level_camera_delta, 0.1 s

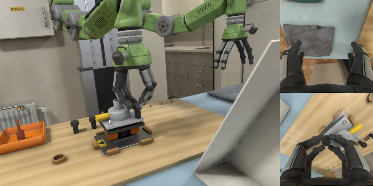R -23 156 517, 0 100 0, -95 0 31, 10, tips 18 -13 147, 18 13 147, -18 13 147, -18 -13 147. L 366 127 836, 0 100 0, -91 0 -41, 126, tips 18 74 147, 18 -74 147, -18 -74 147, -18 74 147. Base. Camera 280, -2 25 97, 100 9 0

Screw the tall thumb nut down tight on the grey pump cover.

R501500500500442500501t500500500i500500500m500500500r500500500 L500500500500500500500
